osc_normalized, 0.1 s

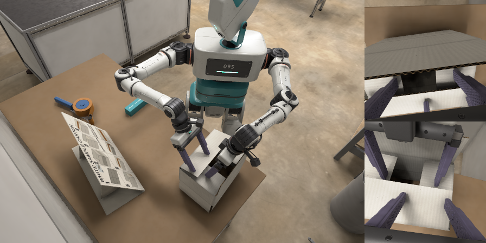R 551 -111 1001, 29 42 -86, 83 -56 0, 90. L 549 -35 983, -13 -22 -97, 83 -55 1, 128. Base. Camera 1043 -171 1853, -63 -2 -78, -7 100 3

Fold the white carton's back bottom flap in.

[-0.002, -0.003, -0.030, 0.000, 0.000, 0.000, -0.40, 0.000, 0.000, 0.000, 0.000, 0.000, 0.000, -1.00, 0.000, 0.000, 0.000]
